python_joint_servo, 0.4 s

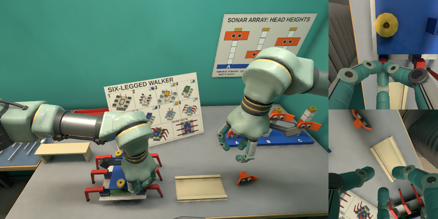R joints 101 65 -84 133 -118 121 98, 348 -289 225, 0 0 -100, -34 94 0, 31, tips 0 -23 147, 20 11 147, -20 12 147. L joints 92 12 -99 116 -122 97 93, 373 -12 106, 0 0 -100, 95 32 0, 0, tips 0 7 147, 8 -5 147, -7 -4 148. Torso joints 355. Base. Head -13 38. Camera 110 -22 602, 76 -18 -62, -23 -97 0
right.servo_j([1.760, 1.129, -1.470, 2.318, -2.052, 2.116, 1.708])
right.gripper.move(0.031)
right.move_thumb(0.000, -0.023, 0.147)
right.move_index(0.020, 0.011, 0.147)
right.move_middle(-0.020, 0.012, 0.147)
left.servo_j([1.607, 0.214, -1.728, 2.019, -2.126, 1.700, 1.616])
left.gripper.move(0.000)
left.move_thumb(0.000, 0.007, 0.147)
left.move_index(0.008, -0.005, 0.147)
left.move_middle(-0.007, -0.004, 0.148)
torso.move(0.355)
base.move(0.000, 0.000, 0.000)
head.move(-0.231, 0.663)

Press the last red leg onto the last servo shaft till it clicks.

right.servo_j([1.759, 1.127, -1.472, 2.311, -2.053, 2.115, 1.703])
right.move_thumb(0.000, -0.023, 0.146)
right.move_index(0.020, 0.011, 0.146)
left.servo_j([1.576, 0.209, -1.750, 2.001, -2.151, 1.684, 1.622])
left.move_thumb(0.000, -0.003, 0.143)
left.move_index(-0.003, 0.002, 0.140)
left.move_middle(0.006, 0.003, 0.141)
head.move(-0.233, 0.663)
